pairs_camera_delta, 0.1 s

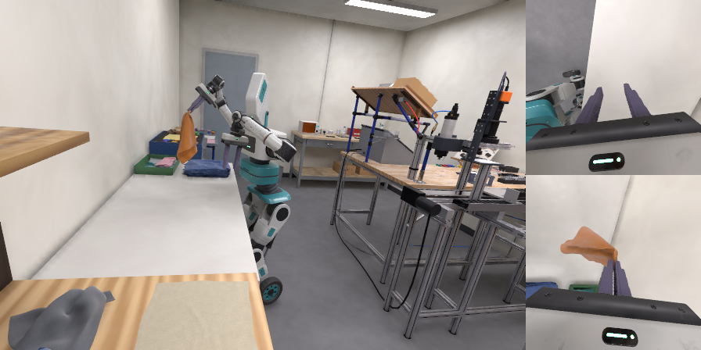R -441 -393 1606, -63 75 -18, -62 -63 -47, 4. L -173 -44 1377, -21 95 22, -83 -6 -55, 50. Base. Camera 1455, 9 -95 -29

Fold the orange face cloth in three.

R: position x=+0 y=+0 z=+0 rotation rx=-0.1 ry=+0.1 rz=+0.0 grip=-4 | L: position x=+0 y=+0 z=+0 | base forward=+0 left=+0 turn_left=+0.0
